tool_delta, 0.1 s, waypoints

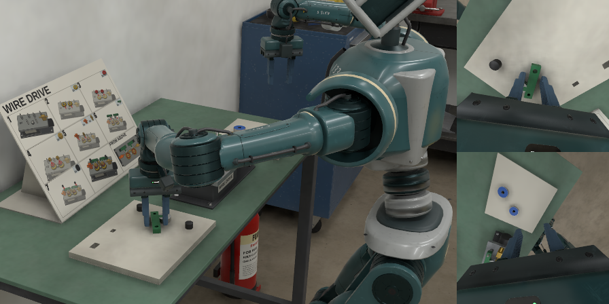R 162 605 1847, 0 100 0, 97 0 26, 45. L -143 771 1328, 0 100 0, -99 0 -17, 30. Base. Camera 791, 1 41 91, 100 -3 0

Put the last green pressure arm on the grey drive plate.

R500500500499501500500 L501500505500500502500 B500500500
